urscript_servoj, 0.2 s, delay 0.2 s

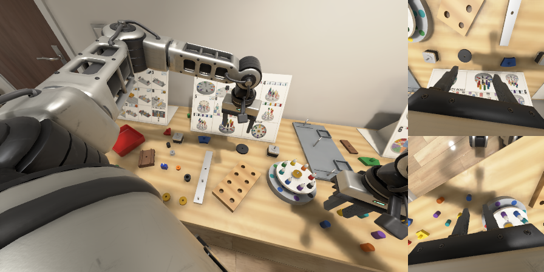R joints 98 38 -110 108 -88 73 -126, 414 -140 886, 0 0 -100, -24 97 0, 31. L joints 102 45 -107 104 -94 78 -105, 478 207 934, 17 6 -98, -29 96 1, 78. Torso joints 393. Base. Head 40 45. Camera 102 52 1269, 54 45 -71, 64 -77 0
servoj([1.7152, 0.6617, -1.9251, 1.8829, -1.5406, 1.2818, -2.1925]) # right
rq_move(183) # right
servoj([1.7841, 0.7880, -1.8728, 1.8091, -1.6403, 1.3529, -1.8248]) # left
rq_move(73) # left
set_torso([0.393])
set_base([0.000, 0.000, 0.0000])
set_head([0.6973, 0.7858])

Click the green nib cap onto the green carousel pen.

servoj([1.6775, 0.6773, -1.9397, 1.5943, -1.4938, 1.2671, -2.4987]) # right
servoj([1.8097, 1.0669, -1.9110, 1.8635, -1.7392, 1.3143, -1.9800]) # left
set_torso([0.394])
set_base([0.000, 0.000, -0.0001])
